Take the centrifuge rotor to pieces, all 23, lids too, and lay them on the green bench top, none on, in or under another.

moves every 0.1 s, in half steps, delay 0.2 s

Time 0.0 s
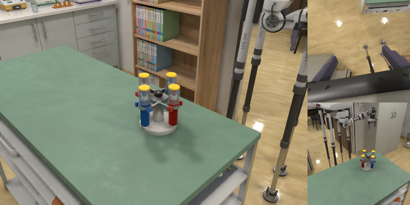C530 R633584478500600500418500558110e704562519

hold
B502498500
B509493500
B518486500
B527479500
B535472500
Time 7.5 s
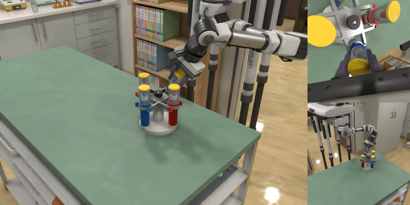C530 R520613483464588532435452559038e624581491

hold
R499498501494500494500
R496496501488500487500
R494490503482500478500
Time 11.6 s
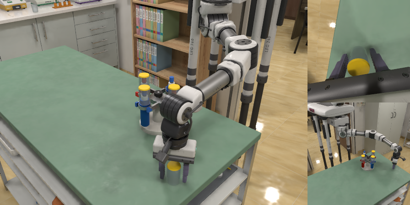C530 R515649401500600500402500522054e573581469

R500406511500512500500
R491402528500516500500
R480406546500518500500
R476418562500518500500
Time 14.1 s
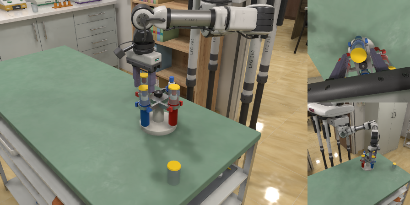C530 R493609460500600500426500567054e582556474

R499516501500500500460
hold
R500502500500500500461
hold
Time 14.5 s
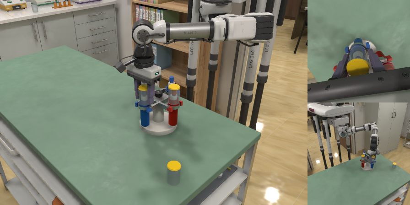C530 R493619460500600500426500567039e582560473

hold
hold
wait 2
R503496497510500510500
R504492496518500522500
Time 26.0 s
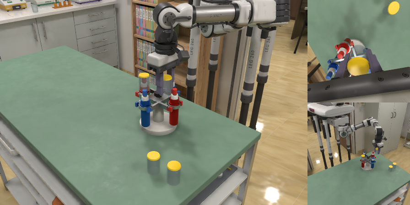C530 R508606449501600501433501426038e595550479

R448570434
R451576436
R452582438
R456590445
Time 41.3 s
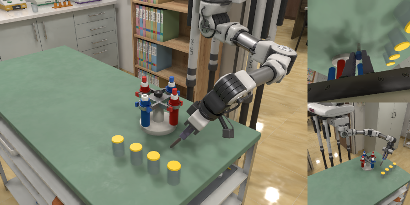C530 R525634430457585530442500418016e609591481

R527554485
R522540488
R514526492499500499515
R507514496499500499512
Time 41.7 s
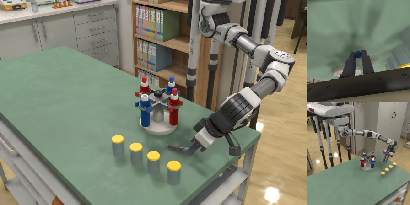C530 R530646427457585531442500418016e609596482

hold
hold
hold
hold
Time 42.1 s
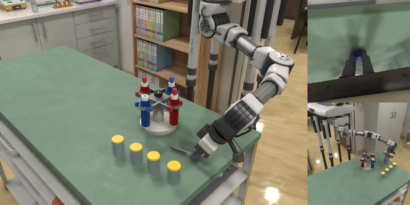C530 R532650426457585530442500418017e609598482

hold
hold
R499476499499500499500
R499452499496500496500
R498424504492500488500
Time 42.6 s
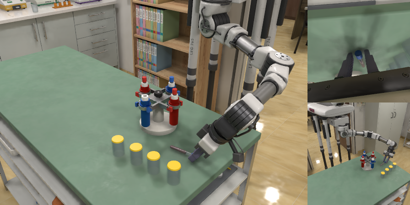C530 R532650426458585530442500418028e609598482

R494408514488500481500
R485402528485500478500
R478408543485500478503
R477416557486500480500
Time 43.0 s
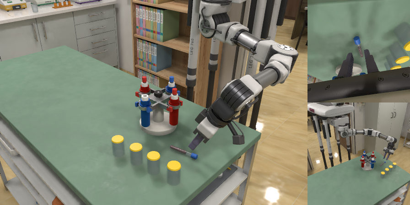C530 R532636427464590525442500418028e610588481

R478422567486500480500
R474432574486500480500
R470438578485500478500
R467446581485500478500
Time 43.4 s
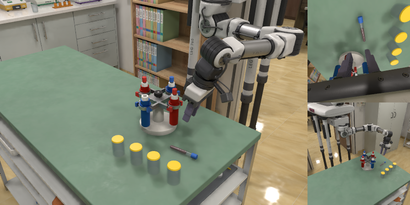C530 R527618438479597515443500418031e612573482

R467456581488500478500
R471478569489502483500
R480496549493502487500
R491504525497500494500
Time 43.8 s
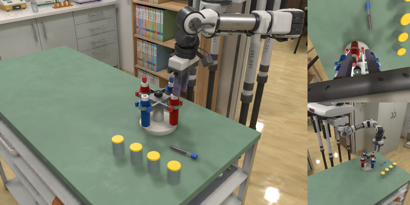C530 R520606455494600504443500418031e608558483

R497502508
hold
R500500500500500500500
R500504500
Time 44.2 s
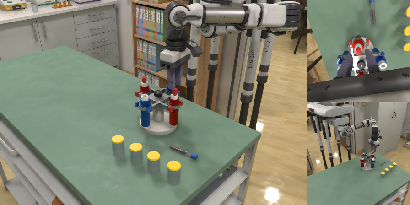C530 R518606461500600500442500418031e606554483

R500520500
R500536500500500500482
R500530500
R500516500
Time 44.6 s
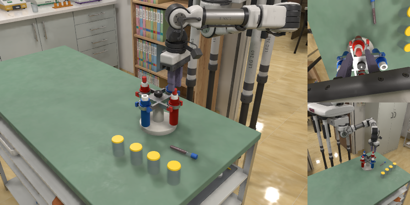C530 R518608461500600500443500418031e606555482

hold
hold
hold
hold
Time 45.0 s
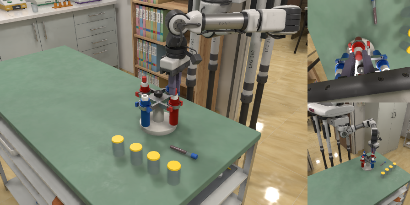C530 R518612461500600500442500418016e606557482

hold
R500500500500500500497
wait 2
R499474499
R497446497
R499416499
R501398499
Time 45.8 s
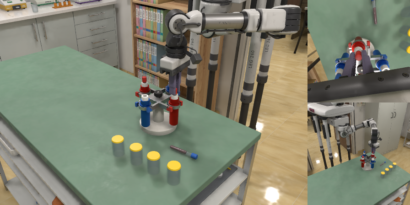C530 R518610461500600500442500418016e606556482

R501394499503500503500
R503410494506500506500
R519458479508500512500
R535510461512500516500
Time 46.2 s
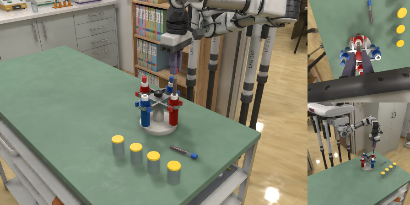C530 R518590461499600500442500418016e604548484

R541556453515500522500
R538580453516500523500
R535596458516500523500e547590505
R531602465516500523500e542592510
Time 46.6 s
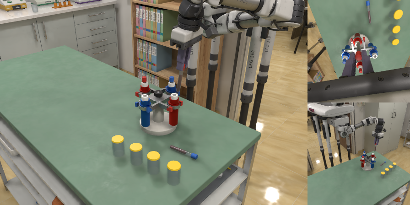C530 R523589454488599508442500418016e610554485

R528604471518500525500e534594509
R522604477518500525500
R516608482516500523500
R512608489515500522500
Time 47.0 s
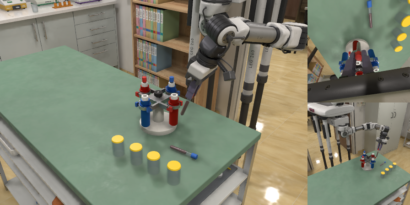C530 R530610447471593521442501418016e619574486

R510592490508500514500
R514572489
R520558486
R522560485
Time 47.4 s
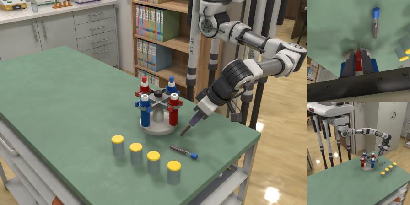C530 R533632444458585530442500419016e621592489

R522558482
R523554481
R520540486
R517526492500498500515
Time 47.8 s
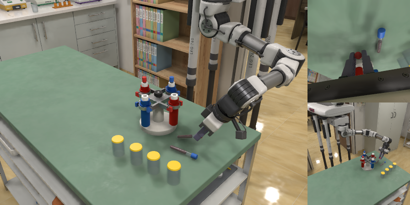C530 R537643440457585530442500419016e622598491

R510514496500498500512
R504506499499500499500
hold
hold
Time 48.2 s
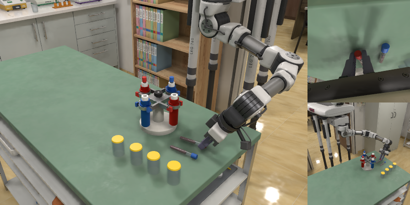C530 R541650438457585530443500418016e622601492

hold
hold
hold
R501474499499500499500
R502448496499500496500
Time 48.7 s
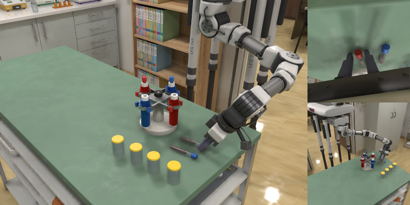C530 R541650438458585530442500418028e622601492

R496418501495500491500
R483402514490500487500
R468396527489500486500
R457404538491500484500
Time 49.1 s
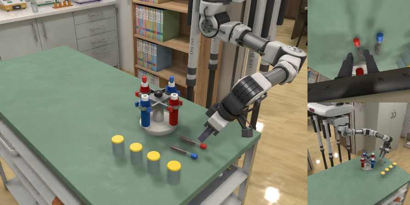C530 R540637438461588527442500418028e622595491

R446416548491500484500
R439426558489500483500
R432438565489500486500
R430446566489500486503
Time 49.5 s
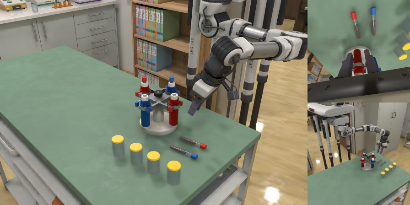C530 R531618447472594520443500418028e621580488

R429454567491500484500
R429458570491502484500
R427468575489502486500
R426476576489500486500
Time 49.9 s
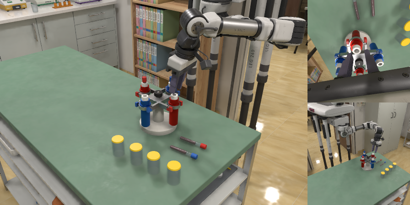C530 R516607461483598512443500418031e612566483

R422484577489500486500
R422492574491500484500
R435506559492500488500
R454514541495500491500
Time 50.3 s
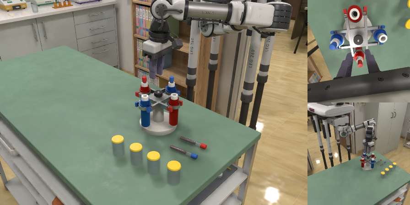C530 R500602477494600504442500418031e596554478

R477512522496500496500
hold
R500500500
hold
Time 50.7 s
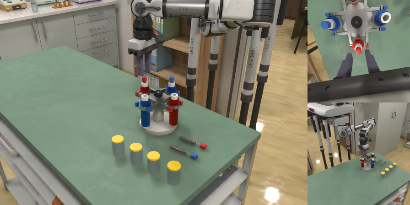C530 R492604485501600500442500418031e582549476

R499504499
R499522499
R497538500500500500482
R500532500
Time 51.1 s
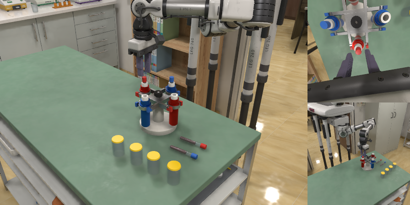C530 R492605485500600500442500418031e582549476

R500516500
hold
R500502500
hold
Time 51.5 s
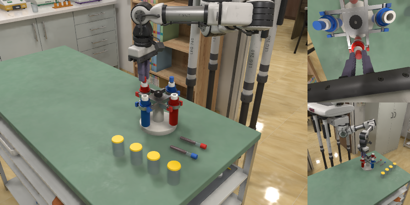C530 R491610485500600500442500418016e581551475

R500502500500500500497
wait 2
R500478500
R501452499
R503418497
R503398497
R506396500501500501500
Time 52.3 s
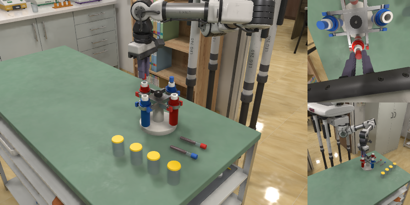C530 R491606485500600500442500418016e582549476

R511408500503500503500
R534434484507500507500
R559460463511500512500
R581484448512500516500
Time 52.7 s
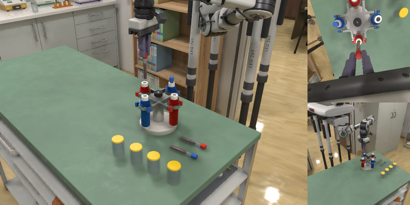C530 R493585484499600500442500418016e583541479

R586500443512500516500
R588518444512500516500
R586530446512500516500
R586538448511500517500
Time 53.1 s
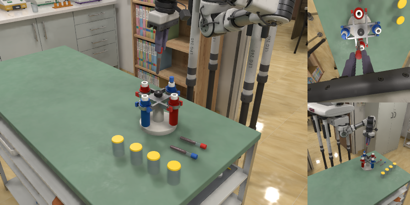C530 R508580475488599508442500418016e600549482

R586542454511500517500
R578554457512500516500e564572533
R568568458512500516500
R555582465512500516500
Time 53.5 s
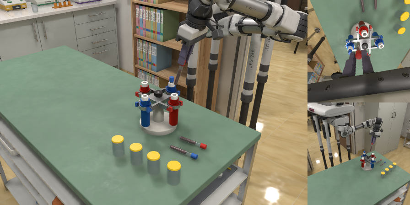C530 R526587464476596517442500418016e618565487

R545594474512500516500
R529604484512500516500
R514608492509500516500
R506608497507500510500
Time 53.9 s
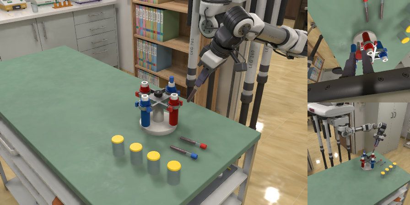C530 R538604457465590526442500418016e627582493

R504604499
R510586496
R517568492
R524558485
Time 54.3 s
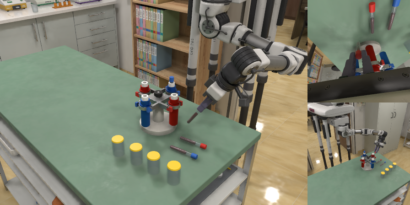C530 R541627456458585531442501418016e629599498

R527560482500500500500
R527560479
R526556481
R520544486
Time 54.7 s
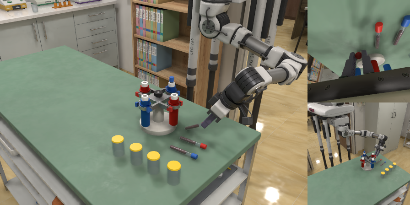C530 R545640453457585531442500418016e630605501

R513528490499500499515
R507514496499500499512
R503504497
R501500499
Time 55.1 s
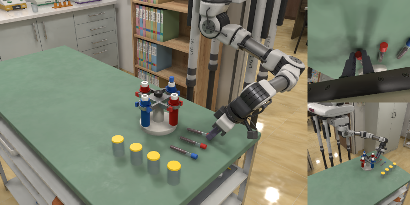C530 R549649450457585531442500419016e630609503

hold
hold
hold
hold
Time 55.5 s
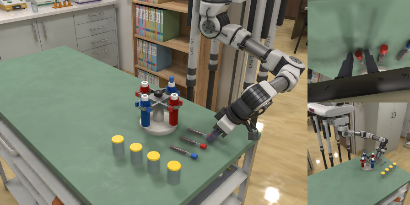C530 R550650450458585530442500418028e630609503

R496478504497500497500
R491452511495500491500
R477430525490500487500
R462418536486500483500
R452418548486500480500
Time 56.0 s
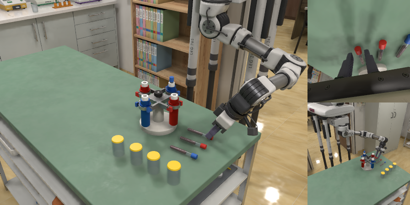C530 R549645451460587529442500418028e631606502

R448424558486500480503
R446430562486500480500
R445434561486500480500
R443436562486500480500
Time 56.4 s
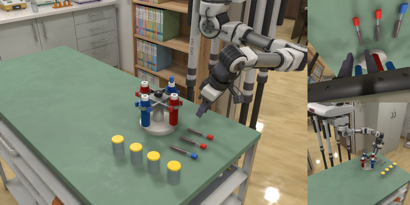C530 R540629460473594519442500418028e630593497

R445436564486500480500
R446438562486500480500
R447444561488500481500
R453462553491500484500
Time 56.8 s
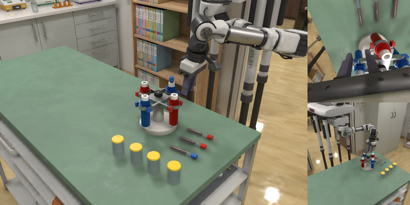C530 R528615474487599509443500418031e622576489

R459478541492500488500
R477492522
hold
R500500500500500500500
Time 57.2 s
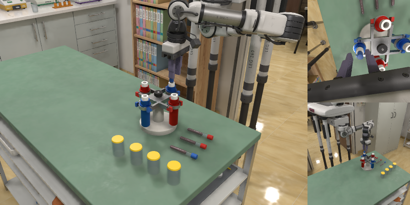C530 R518606485499600501443500418031e608562482

hold
R500504500
R500524500
R499540499500502500482
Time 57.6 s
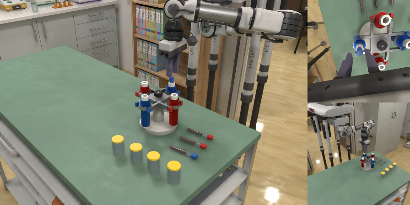C530 R517606486500600500443500418031e606561481

R497532497
R497514497500500500500
hold
hold
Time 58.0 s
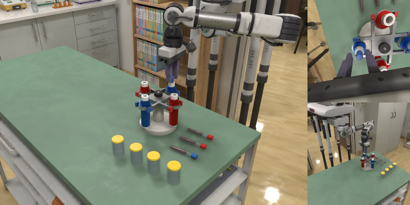C530 R517612485500600500442500419031e606563481

hold
hold
R500500500500500500497
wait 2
R503478500
R503452500
R501420499
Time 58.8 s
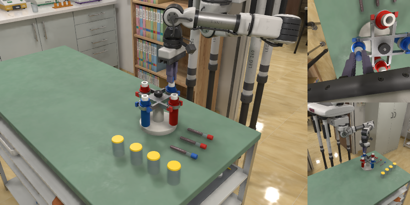C530 R517612485500600500442500418016e606564480

R500400497
R501394499501500501500
R508408500504500504500
R529450489508500509500e537480528
